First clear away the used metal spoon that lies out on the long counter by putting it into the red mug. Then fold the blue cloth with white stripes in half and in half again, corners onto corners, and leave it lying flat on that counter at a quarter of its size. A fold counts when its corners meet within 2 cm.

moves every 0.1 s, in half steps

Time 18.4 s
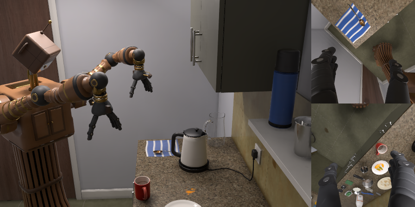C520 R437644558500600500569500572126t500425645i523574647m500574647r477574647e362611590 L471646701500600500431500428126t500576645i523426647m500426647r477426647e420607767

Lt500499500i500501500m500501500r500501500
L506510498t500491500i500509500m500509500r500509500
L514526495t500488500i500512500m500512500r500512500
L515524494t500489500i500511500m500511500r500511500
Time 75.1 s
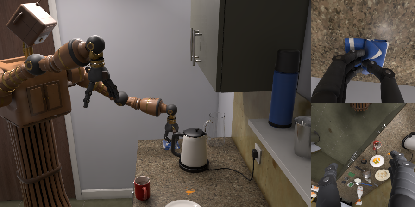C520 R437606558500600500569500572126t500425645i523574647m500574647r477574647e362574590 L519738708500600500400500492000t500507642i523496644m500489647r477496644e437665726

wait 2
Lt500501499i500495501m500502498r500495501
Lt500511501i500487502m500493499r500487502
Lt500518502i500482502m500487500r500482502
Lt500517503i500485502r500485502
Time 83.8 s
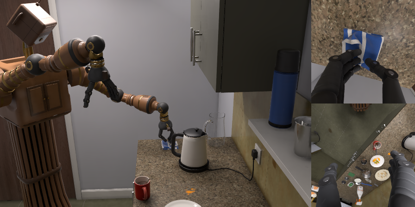C520 R437606558500600500569500572126t500425645i523574647m500574647r477574647e362574590 L511735711511599502402512483007t500513643i523488646m500487646r477488646e428665745

L493524500m500499501
L497522499
L500518500t500505501i500496501m500497500r500496501
L503508501i500497500r500497500
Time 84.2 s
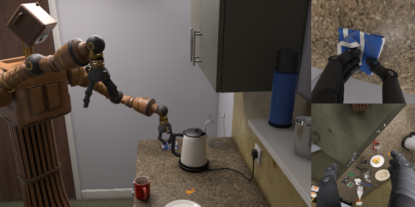C520 R437606558500600500569500572126t500425645i523574647m500574647r477574647e362574590 L511739711512599502402512482012t500516645i523485646m500486647r477485646e426667744

L504500502499500503500t500504500i500496500m500496500r500496500
L506500501499500506500t500505500i500496500m500496500r500496500
L506500501t500506500
L506500501499500503500i500496500m500496500r500496500
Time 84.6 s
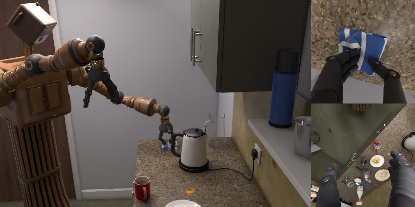C520 R437606558500600500569500572126t500425645i523574647m500574647r477574647e362574590 L512740712509600502402509482022t500521645i523481647m500481647r477481647e428667741

L506500501t500505500i500496500m500496500r500496500
L506500501499500503500t500507500i500495500m500495500r500495500
L506498501t500507500i500495500
L504500502t500509500i500494500m500495500r500495500
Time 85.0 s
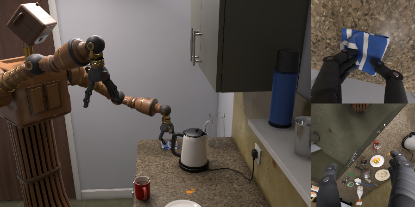C520 R437606558500600500569500572126t500425645i523574647m500574647r477574647e362574590 L513740712507600501402507482033t500527645i523476646m500476647r477476646e429667739

L506500501t500508500m500496500r500495500
L506498501499500503500t500509500i500495500m500495500r500495500
L504498502t500509500i500495500m500495500r500495500
L504500502i500496500m500495500r500495500
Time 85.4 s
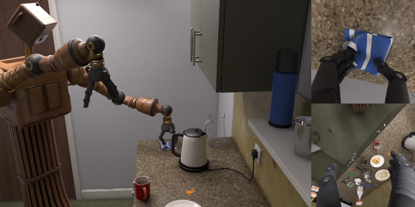C520 R437606558500600500569500572126t500425645i523574647m500574647r477574647e362574590 L515740712506600501402506482048t500536645i523470646m500470647r477471647e431667737

L506500501t500503500i500495500m500494500r500494500
L506498501t500500501m500496500
L506498501t500501500i500495500m500495500r500495500
L506500501499500503500
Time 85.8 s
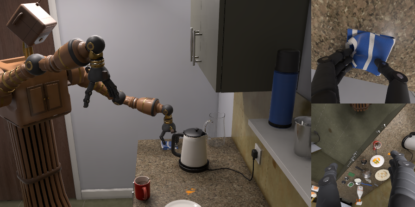C520 R437606558500600500569500572126t500425645i523574647m500574647r477574647e362574590 L516740712505600501402506482055t500538645i523465646m500465647r477465646e431667736

L506500501t500503500i500495500m500495500r500495500
L506500501t500503500i500496500
L504500502t500504500i500496500m500496500r500496500
L506498501t500504500i500496500m500496500r500496500
